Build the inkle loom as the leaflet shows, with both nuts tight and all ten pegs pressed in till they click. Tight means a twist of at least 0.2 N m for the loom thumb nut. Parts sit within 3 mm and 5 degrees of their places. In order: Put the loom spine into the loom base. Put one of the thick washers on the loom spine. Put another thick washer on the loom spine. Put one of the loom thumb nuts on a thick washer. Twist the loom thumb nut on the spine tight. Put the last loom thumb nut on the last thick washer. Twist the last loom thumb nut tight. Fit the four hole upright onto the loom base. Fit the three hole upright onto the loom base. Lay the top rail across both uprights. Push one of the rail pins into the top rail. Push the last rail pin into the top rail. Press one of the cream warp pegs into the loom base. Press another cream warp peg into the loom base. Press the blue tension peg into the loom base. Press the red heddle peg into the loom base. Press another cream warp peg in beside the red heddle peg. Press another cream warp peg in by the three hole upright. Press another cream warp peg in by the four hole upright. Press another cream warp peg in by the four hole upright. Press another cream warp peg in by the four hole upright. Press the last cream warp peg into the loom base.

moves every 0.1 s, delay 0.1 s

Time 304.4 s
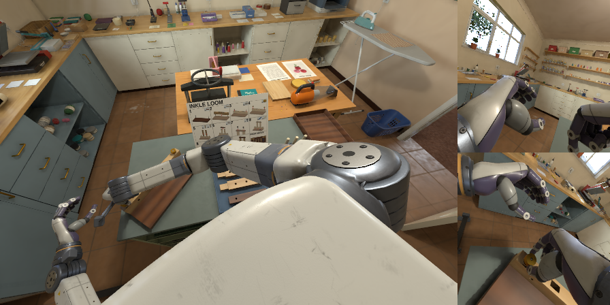C555 R392664298496600498405497530010t511530625i518564625m507545569r490542562l478541555e495601319 L364651293511531594579555473046t515484624i520423625m504423625r487422621l472420609e441633195

Rt502495500i500505500
Rt500496500i502504500
Rt494498500i506502500
Rt488503500i512497500
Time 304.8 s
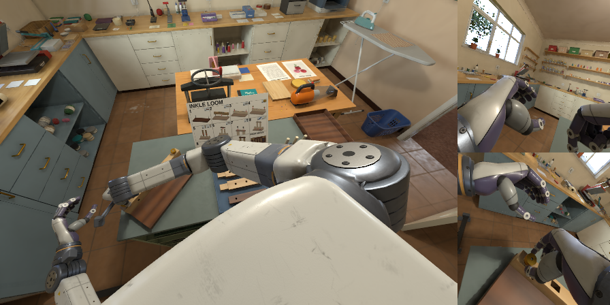C555 R392664298496600498405497530016t515526625i516568625m507545569r490542562l478541555e495601319 L364651293511531594579555473046t515484624i520423625m504423625r487422621l472420609e441633195

Rt485507500i514494500
Rt490508500i510492500
Rt498509500i502491499
Rt506511499i496489498
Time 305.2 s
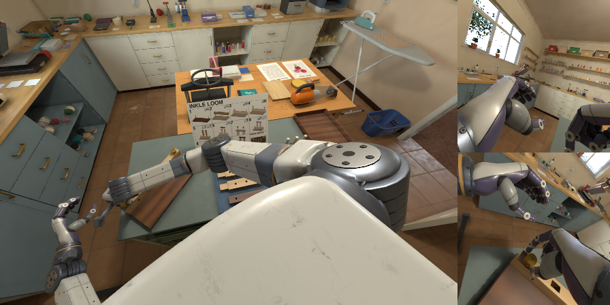C555 R392664298496600498405497530009t499530625i530564625m507545569r490542562l478541555e495601319 L364651293511531594579555473046t515484624i520423625m504423625r487422621l472420609e441633195

Rt509512499i493488497
Rt510507499i494491497
Ri494492497
Rt511506499i495492497
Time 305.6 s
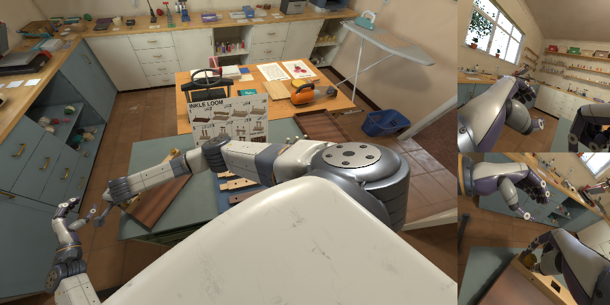C555 R392664298496600498405497530002t501535625i528559626m507545569r490542562l478541555e495601319 L364651293511531594579555473046t515484624i520423625m504423625r487422621l472420609e441633195

Rt510507498i494492496
Rt511508497i494492496
Rt511509497i493492496
Rt511510497i494491497
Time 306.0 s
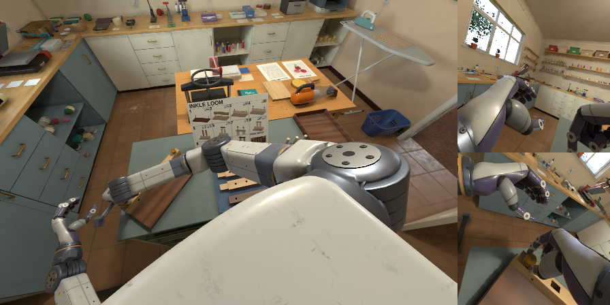C555 R392664298496600498405497530007t506532625i524562625m507545569r490542562l478541555e495601319 L364651293511531594579555473046t515484624i520423625m504423625r487422621l472420609e441633195

Ri495490497
Rt508512497
Rt503499500i498501500
Rt501496500i499504500
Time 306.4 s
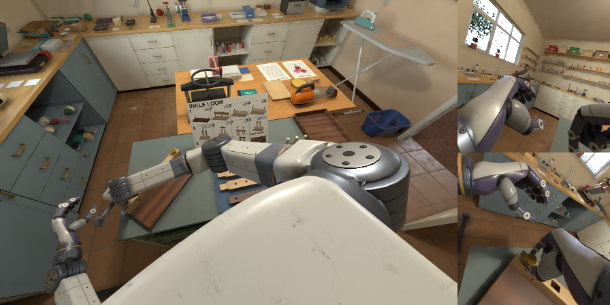C555 R392664298496600498405497530010t514529625i516564625m507545569r490542562l478541555e495601319 L364651293511531594579555473046t515484624i520423625m504423625r487422621l472420609e441633195

Rt500495500i500505500
Rt496497499i504503499
Rt490501500i510499500
Rt486506500i514495500
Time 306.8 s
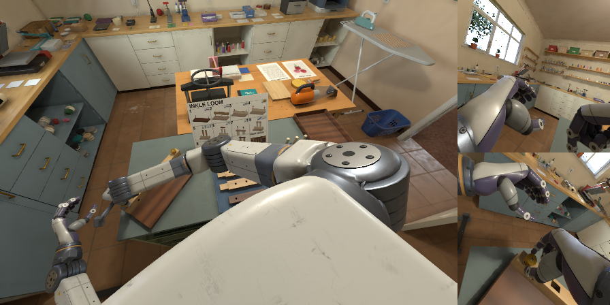C555 R392664298496600498405497530016t515525625i515568625m507545569r490542562l478541555e495601319 L364651293511531594579555473046t515484624i520423625m504423625r487422621l472420609e441633195

Rt486508500i512493500
Rt494509499i505492499
Rt503510499i498490498
Rt509512499i494488498
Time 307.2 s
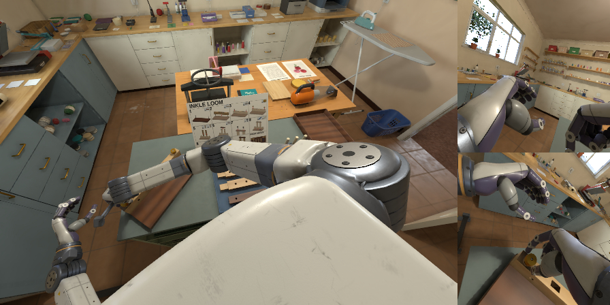C555 R392664298496600498405497530007t498532625i531562625m507545569r490542562l478541555e495601319 L364651293511531594579555473046t515484624i520423625m504423625r487422621l472420609e441633195

Rt510507500i494491498
Rt510506500
Rt510506499i495493497
Rt511506499i495493497
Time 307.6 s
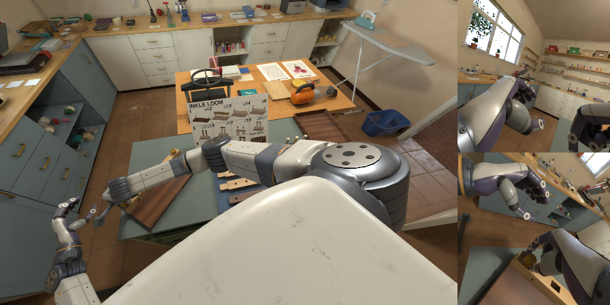C555 R392663298496600498405497530002t502535625i527559625m507545569r490542562l478541555e495601319 L364651293511531594579555473046t515484624i520423625m504423625r487422621l472420609e441633195

Rt511507498i494493497
Rt512508497i494492496
Rt512509497i494492496
Rt511510497i495491497
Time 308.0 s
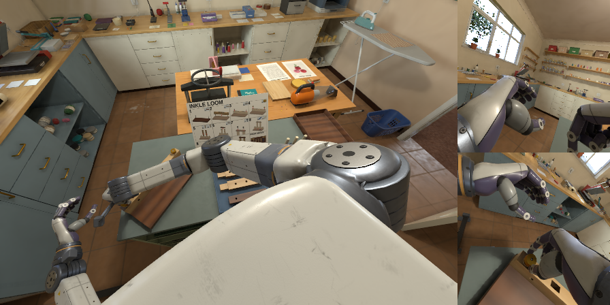C555 R392663298496600498405497530007t507532625i523562626m507545569r490542562l478541555e495601319 L364651293511531594579555473046t515484624i520423625m504423625r487422621l472420609e441633195

Rt510511497i496490497
Rt504500500i496501500
Rt503497500i498503500
Rt501496500i499505500
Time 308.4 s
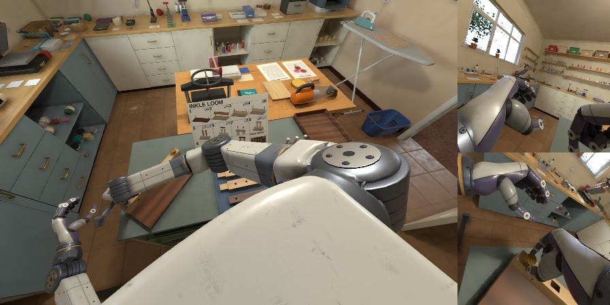C555 R392664298496600498405497530011t514529625i516565625m507545569r490542562l478541555e495601319 L364651293511531594579555473046t515484624i520423625m504423625r487422621l472420609e440633195

Rt498497500i502503500
Rt492499500i508501500
Rt487504500i513496500
Rt486507500i514493500
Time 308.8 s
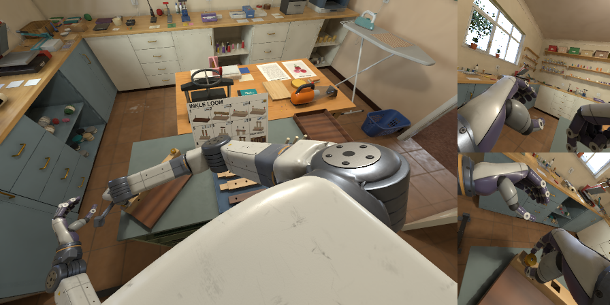C555 R392664298496600498405497530017t513525625i516569625m507545569r490542562l478541555e495601319 L364651293511531594579555473046t515484624i520423625m504423625r487422621l472420609e441633195

Rt491508499i508492499
Rt500510499i501491499
Rt507512499i494489498
Rt509511499i493489497
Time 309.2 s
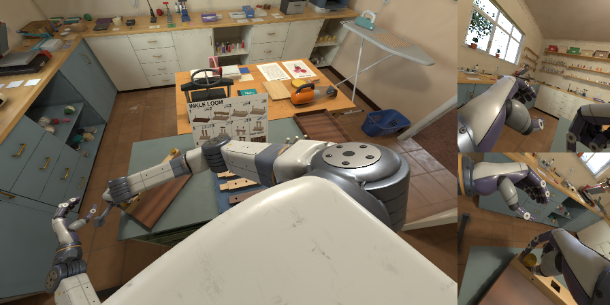C555 R392664298496600498405497530006t499532625i531561625m507545569r490542562l478541555e495601319 L364651293511531594579555473046t515484624i520423625m504423625r487422621l472420609e441633195

Rt510506500i495492498
Rt510506499i495493497
Rt511506499i495493497
Rt511506498i494493496
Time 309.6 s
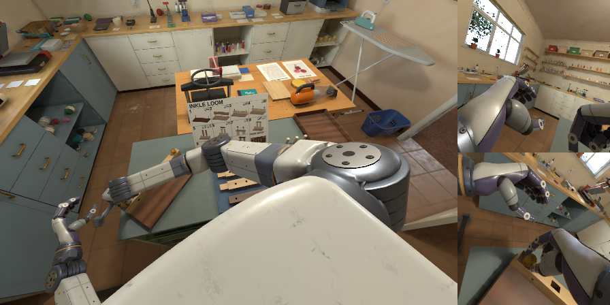C555 R392663298496600498405497530002t502535625i528559626m507545569r490542562l478541555e495601319 L364651293511531594579555473046t515484624i520423625m504423625r487422621l472420609e441633195

Rt512508498i494492497
Rt512509497i494492496
Rt511510497i494491497
Rt510511497i495490497
